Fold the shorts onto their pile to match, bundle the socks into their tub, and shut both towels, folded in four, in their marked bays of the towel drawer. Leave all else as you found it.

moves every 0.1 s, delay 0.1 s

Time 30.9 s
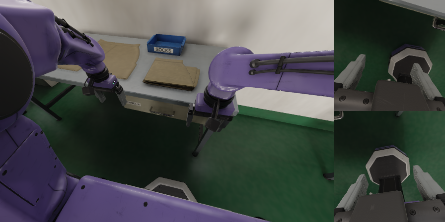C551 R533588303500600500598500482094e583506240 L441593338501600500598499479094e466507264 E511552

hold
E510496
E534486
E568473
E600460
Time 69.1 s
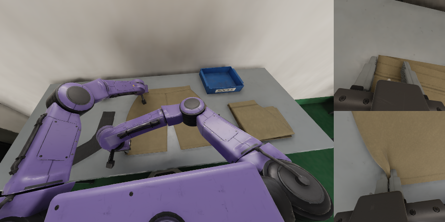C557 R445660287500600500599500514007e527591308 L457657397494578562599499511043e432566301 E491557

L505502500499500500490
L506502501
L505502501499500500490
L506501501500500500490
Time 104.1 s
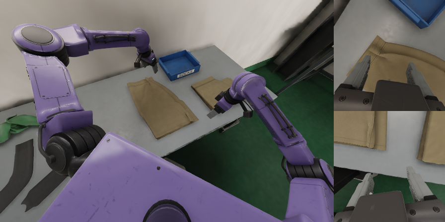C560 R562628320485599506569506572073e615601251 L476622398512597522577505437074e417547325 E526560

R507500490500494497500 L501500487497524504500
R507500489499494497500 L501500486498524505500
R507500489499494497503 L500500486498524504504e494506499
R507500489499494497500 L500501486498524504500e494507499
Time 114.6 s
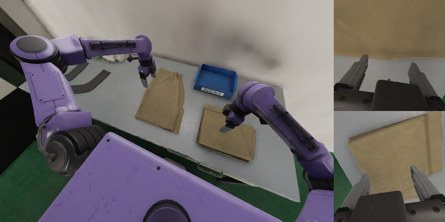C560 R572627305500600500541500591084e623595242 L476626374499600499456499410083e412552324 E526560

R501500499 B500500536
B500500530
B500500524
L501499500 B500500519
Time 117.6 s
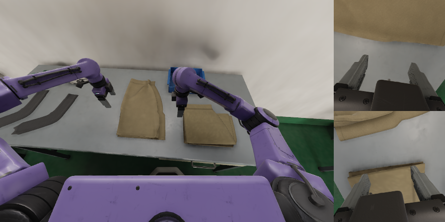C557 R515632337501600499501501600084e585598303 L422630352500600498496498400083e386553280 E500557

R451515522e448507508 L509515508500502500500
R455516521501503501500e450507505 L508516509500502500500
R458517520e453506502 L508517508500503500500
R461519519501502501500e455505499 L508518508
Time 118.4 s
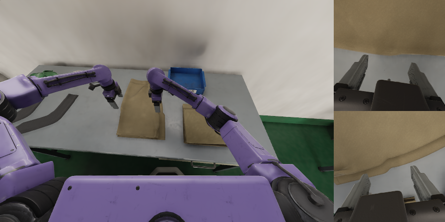C557 R486644350501600499505501600084e552600305 L427643357499600498492498400083e391557288 E500557

R477528511 L506527505
R487525507 L504524503
R494522503 L502522501
R499520501 L502520500
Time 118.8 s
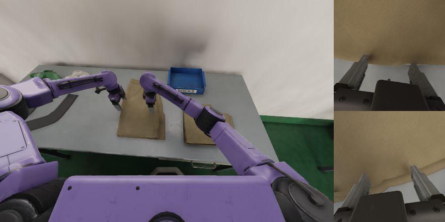C557 R479653354501600499505501600084e544599303 L429651359500600499492498400083e394561292 E500557

R500518499e499509496 L501518501
R501516500e499509496 L500516501
R500513500 L499514500
R500509500 L499510499
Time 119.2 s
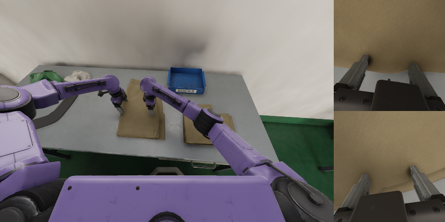C557 R479659354501600500505500600084e543602302 L429657359500600499492499400083e395563293 E500557

hold
hold
hold
R500503501500500500490 L499503500499500500490
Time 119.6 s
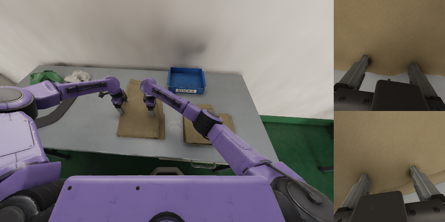C557 R478660354501600500505500600084e543602302 L429658359500600500492500400083e395563294 E500557

R500503500500500500490 L499503499499500500490
hold
L499503500499500500503
hold
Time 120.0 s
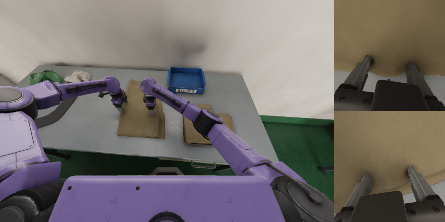C557 R478660354500600500505500600074e543602302 L429658359500600500492500400073e395563294 E500557

R501503501500500500492 L499502500499500500490
L499502500499500500490
hold
hold
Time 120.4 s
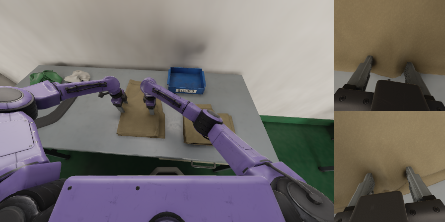C557 R478660354500600500505500600066e543602302 L429658359500600499492499400067e395563294 E500557

R501503501500501500492 L500503500499500500491
hold
hold
L499503500500500500503
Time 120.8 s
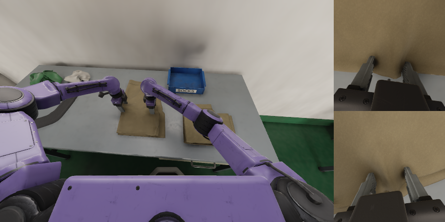C557 R478659354500600500506500600059e544602302 L429658359500600499492499400058e395563294 E500557

R500503501500500499492 L499503500500500500493
L499503500499500500490
hold
R501503501499500500503
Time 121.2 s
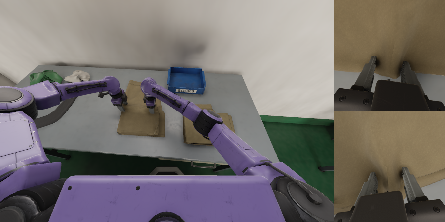C557 R478660354500600501506499600051e543602302 L429658359500600499492499400051e395564294 E500557

hold
hold
L500503499500500500506
R501503500500500500490 L500503499500500500492
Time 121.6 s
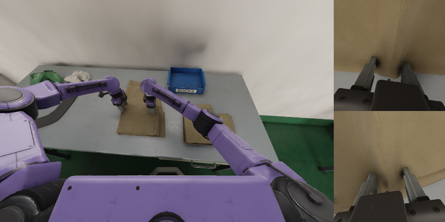C557 R478659354500600500506500600054e543602302 L429658359500600499491499400051e395563294 E500557

R501503500500500500490 L500503500499500500490
R500503500500500499490
R500503501
L499503500
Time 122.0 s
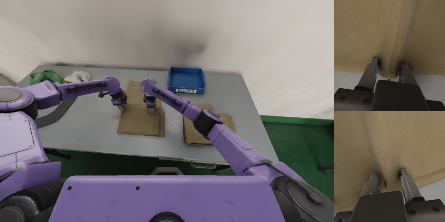C557 R478659354500600500506500600044e543602302 L429658359500600499491499400043e395563294 E500557

hold
R501503501500500500504 L499503500500500500505
R501503501500500500494 L500503500500500500492
R501503500500500500490 L500503500500500500490
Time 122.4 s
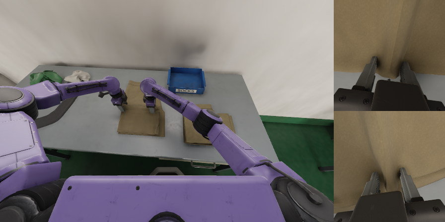C557 R478659354501600500505500600046e543602302 L429658359500600499491499400048e395563294 E500557

L500503500499500500497
R500503500499500500504
hold
hold
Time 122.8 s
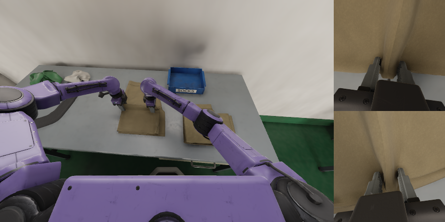C557 R478659354500600500505500600038e543602302 L429658359500600499492499400037e395563294 E500557

hold
hold
R500503501500500500490 L499503500500500500490
R500503501500500500490 L499503500500500500490
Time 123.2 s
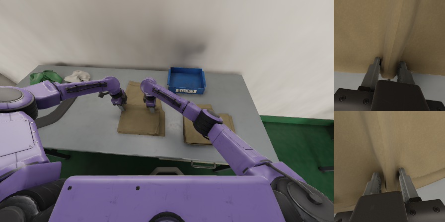C557 R478659354500600500505500600029e543602302 L429658359500600499491499400027e395563294 E500557

L499503500499500501503
hold
hold
hold
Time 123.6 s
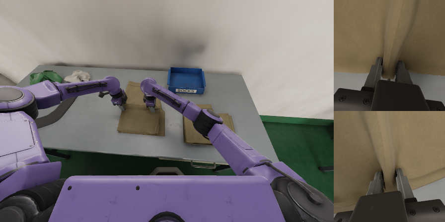C557 R478659354500600500505500600029e543602302 L429658359499600499491499400030e395563294 E500557

R500503500500500500505
R501503500500500500490 L499503500500499500490
R501503500500500500490 L499503500500499500490
R501504500500500500503
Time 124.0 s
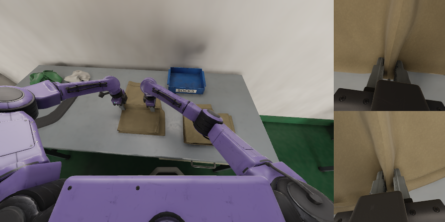C557 R478659354500600501505499600024e544602302 L429658359499600499492499400021e395563294 E500557

R501503500499501500497
hold
hold
R501504501500500499500 L500503500
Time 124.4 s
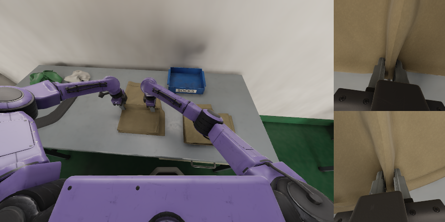C557 R478659354500600500506500600021e544602302 L429658359499600499492499400021e395563294 E500557

L500503500499500500505
R500504501500500499490 L500503500499500500491
R501504501500500500490 L499503500499500500490
R500504500
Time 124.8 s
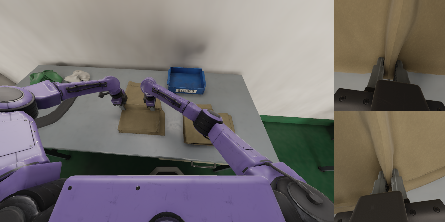C557 R478659354501600501506499600014e543602302 L429658359499600499492499400015e395563294 E500557

hold
R501504500499500500493 L500503501500500500492
R501504500499500500493
hold
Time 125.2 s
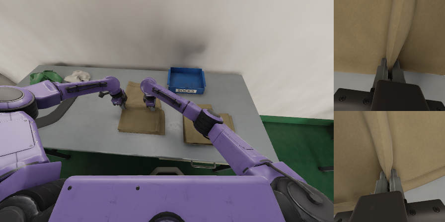C557 R478659354500600500505500600008e543602302 L429658359500600499492499400010e395563294 E500557

hold
L499503501499500500495
L499503501499500500495
hold
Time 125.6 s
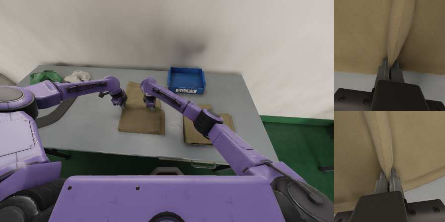C557 R478659354500600500505500600008e543602302 L429658359500600499492499400008e395563294 E500557

L499503501500500500500
hold
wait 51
R501496500 L499494501
R500488500 L499486501e496495496
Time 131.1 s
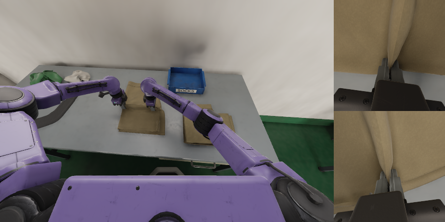C557 R478659354500600500505500600008e544602302 L429658359500600499492499400008e395563294 E500557

R500480500e501495502 L499478501e495492493
R500474500e501494503 L500474500e494491495
R500472499e501493503 L500472500
R500472500e501491504 L500472501
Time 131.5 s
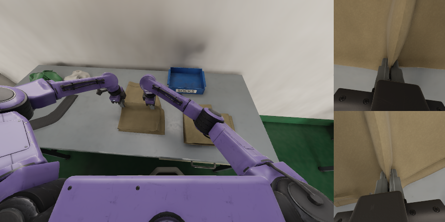C557 R478652354500600500505500600008e544600303 L429651359500600499492499400008e394560291 E500557

R500473501e501490504 L500473501
R501474501e501490504 L500473500
R501474500e501490504 L500473499
R501474500e500490504 L501474499
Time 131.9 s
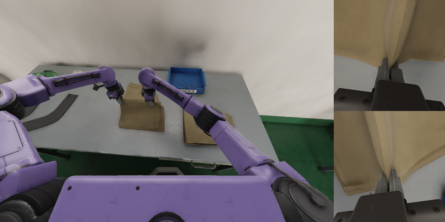C557 R478643354500600500506500600008e545597304 L429642359500600499492499400008e393557289 E500557

R500481500 L501482499
hold
L500497500
hold
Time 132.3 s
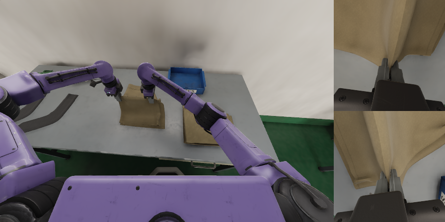C557 R478638354500600500505500600008e545595305 L429637359500600499492499400008e392555288 E500557

R500500499
hold
hold
hold
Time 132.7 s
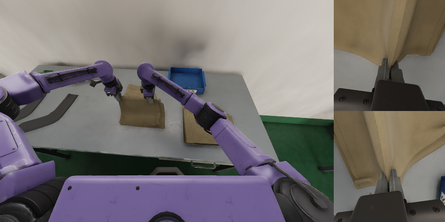C557 R478638354500600500505500600008e545595305 L429637359500600499492499400008e392555288 E500557

R501498500 L500498500
R501492500e500492500 L500493500e500492500
R501484500e500483500 L500484500e500483500
R500474500e500474500 L500474499e500475500
R500468499e500470501 L500467499e500471499
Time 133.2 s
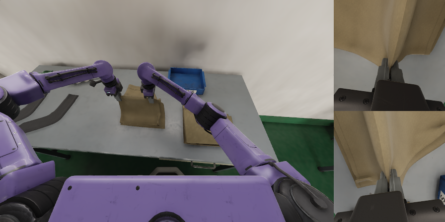C557 R479638354500600500505500600008e545594305 L429637359500600499492499400008e392554288 E500557

R500466499e500470501 L500466499e500470499
R501468499e501471501 L500468500e500471500
R501470500e500471500 L500471500e500471500
R501471500e500471500 L501471500e500471500
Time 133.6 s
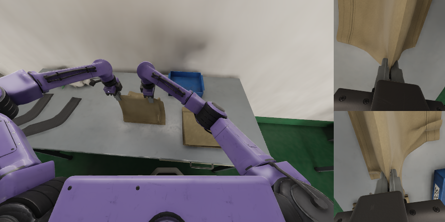C557 R478637354500600500505500600008e545593305 L429635359500600499492499400008e392553288 E500557

R500471500e500471500 L500471500e500471500
R500473500e500472500 L500472499e500472500
R500478500e500475499 L500477499e501475501
R500486500e500483499 Le501482502
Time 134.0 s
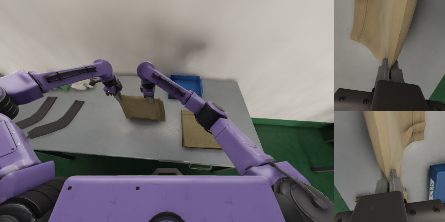C557 R478637354500600500505500600008e545593305 L429636359500600499492499400008e392553288 E500557

hold
L500498500
hold
hold
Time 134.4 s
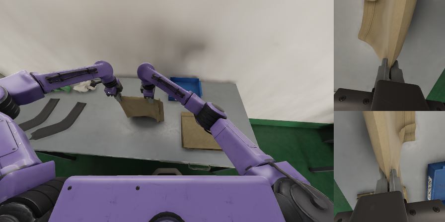C557 R478639354500600500505500600008e545595305 L429637359500600499492499400008e393555288 E500557

hold
hold
hold
hold
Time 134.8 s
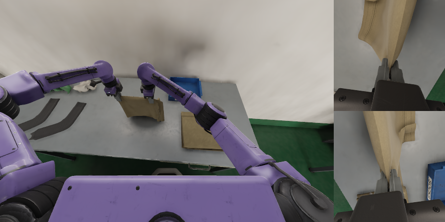C557 R478638354500600500505500600008e545595305 L429637359500600499492499400008e393554288 E500557

R501496500501500500500 L501497500
R503482499503500500500 L502482500503500500500
R506466499507500500500e513492506 L504466499506500500500
R510456499509500500500e518490507 L508455499509500500500
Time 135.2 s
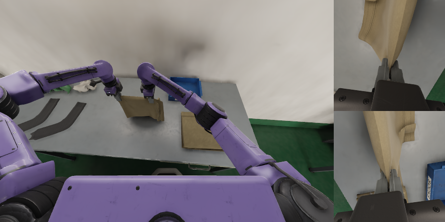C557 R479636354500600502506498600008e547593305 L430634359500600500492500400008e392552286 E500557

R512456498510500500500e519490507 L512455498510500500500
R515465499509500499500 L515464499509500500500
R518475501508500499500 L517474500508500500500
R523483503508500499500 L522483501507499500500e501494498
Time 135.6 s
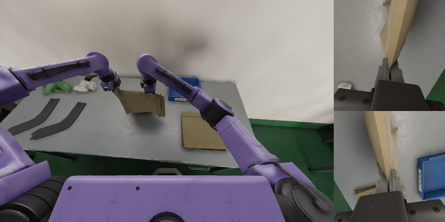C557 R483623354500599513505487599008e554591308 L433621359500599511492511401008e390548283 E500557

R527488503507500499500 L527487502507499500500
R534489502507500499500e534505500 L534490501507499499500
R540490501506499499500 L539490500507499499500
R545491501506499500500e546500498 L543491500507499499500
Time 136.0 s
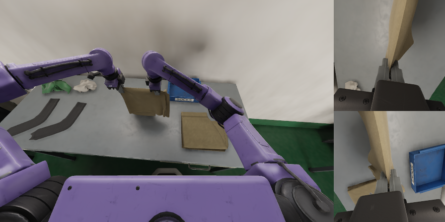C557 R492619355501598521505479598008e565592308 L442617359500598519493519402008e392545284 E500557

R548492503506499499500e548495497 L547492501507499500500
R549494503507499499500e549498493 L549494502507499500500
R550495503507499499500e545503490 L550495502507499500500
R550497503506499499500e544507486 L550495502507500499500
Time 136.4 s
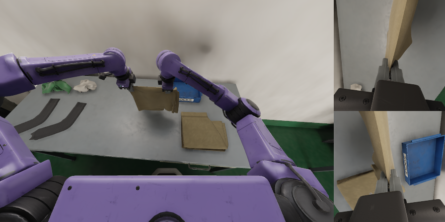C557 R507617356501596529504471596008e580592307 L457615360500597526494526404008e400541289 E500557

R550496504506499499500e542508484 L549496502507500499500
R549497504506499499500e540508482 L548497503507499499500
R548497505506500499500 L546498504507499499500
R546499505505500499500e538499481 L545498504506499499500
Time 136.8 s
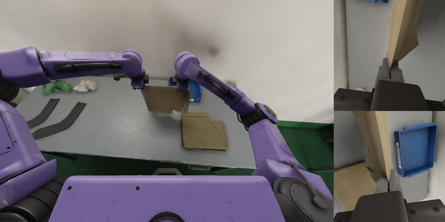C557 R523616358501593536502464593008e594595301 L474614361500594533495533406008e411538294 E500557

R544499506505500499500e536495481 L543499504505500499500
R543499506504500499500e534497480 L542499504505500500500
R542499507504500499500e532494480 L542499505505500500500
R543499508504500499500e532491479 L542499506504500500500
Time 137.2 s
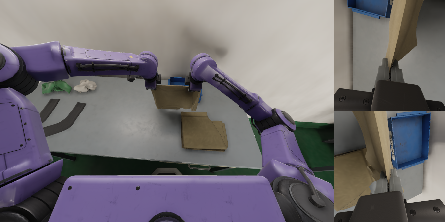C557 R538616360501591541502459591008e605593295 L488614362500592538495538408008e422537298 E500557

R544500508504500500500 L543498508504499499500
R544500508504500500500e531487476 L544498509504499499500
R543500508504499500500 L544498510505500500500
R543500509504499499500 L543498510505500500500e538508507
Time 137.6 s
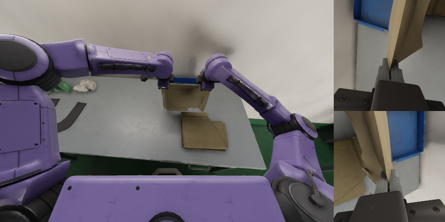C557 R552616363501590544502456590008e615590287 L502613365500591542496542409008e435537301 E500557

R543500509504500499500e522491477 L542499510505500500500e538511506
R543499510504500499500e521487478 L542500510504500499500
R543499511504500500500e519489478 L541501510504500499500
R543498512504500500500 L541501511504500499500
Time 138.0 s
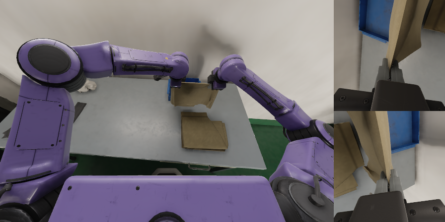C557 R566616366501588548501452588008e622586280 L516613369500589546496546411007e448541303 E500557

R543499512504500500500 L541502511505499499500
R542500512504500499500 L542502513505499500500
R540500512504500499500e511491484 L541502513505500500500
R529500509 L530500510
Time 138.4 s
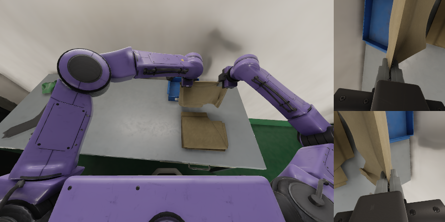C557 R580616370501586552501448586008e626584274 L530614372500587550497550413007e462547303 E500557

L516500505502500499500
hold
hold
hold
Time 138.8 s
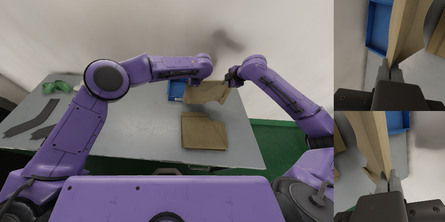C557 R586616372502585553501447585008e627583273 L536615374500586551497551414007e466550302 E500557

hold
L500499500501500500500
hold
hold
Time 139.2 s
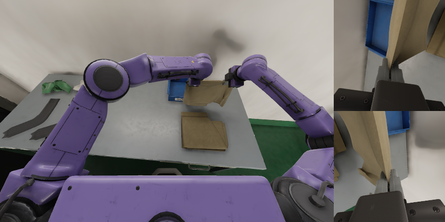C557 R586616372502585553501447585008e627583273 L536615374501586551497551414007e466549302 E500557

hold
hold
L500499500
hold
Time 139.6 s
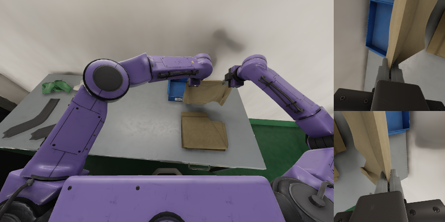C557 R586616372502585553501447585008e628583273 L536615374501586552497552414007e466549302 E500557

hold
hold
hold
hold
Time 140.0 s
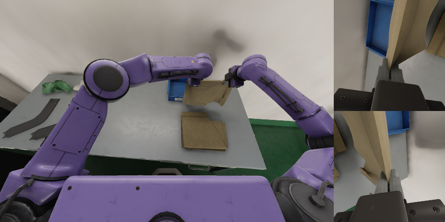C557 R586616372502585553501447585008e627583273 L536615374501586552497552414007e466549302 E500557

hold
hold
hold
hold
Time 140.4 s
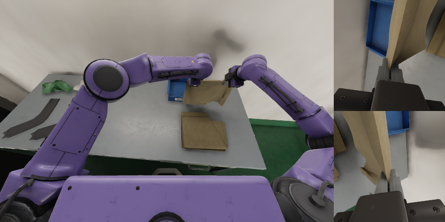C557 R586616372502585553501447585008e627583273 L536615374501586552497552414007e466549302 E500557

hold
hold
hold
hold
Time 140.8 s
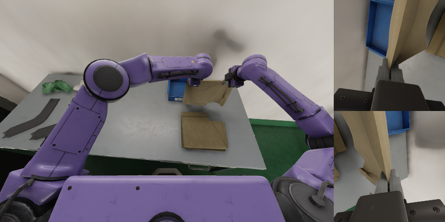C557 R586616372502585553501447585008e627583273 L536615374501586552497552414007e466549302 E500557

hold
hold
hold
hold
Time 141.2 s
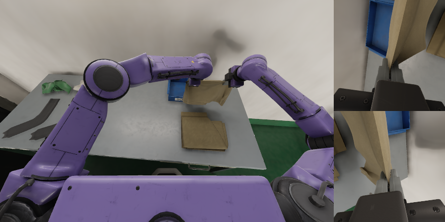C557 R586616372502585553501447585008e627583273 L536615374501586552497552414007e466549302 E500557

hold
hold
hold
hold
